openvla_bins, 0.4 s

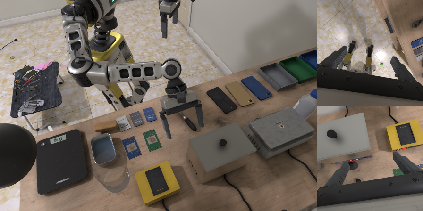R 90 80 697, 24 93 27, -93 30 -22, 110. L 49 -334 882, 3 62 78, -39 73 -56, 110. Camera 732, -3 -62 -78

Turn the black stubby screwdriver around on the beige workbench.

180 126 177 131 116 114 255 128 128 128 128 128 128 255
